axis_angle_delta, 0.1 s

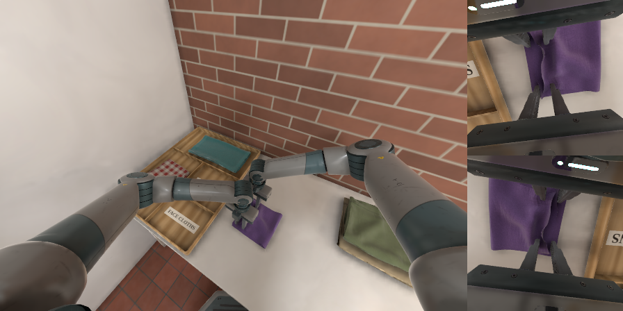R 560 -83 821, 0 0 -100, 55 83 0, 29. L 460 -18 819, 0 0 -100, -55 -83 0, 27. Base. Head 2 45. Camera 138 2 1584, 70 2 -71, 3 -100 0

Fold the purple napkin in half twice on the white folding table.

right position: -0.1 -0.1 0.0; gripper: 2.7
left position: -0.1 -0.1 0.1; gripper: 2.5
base: 0.0 0.0 0.0
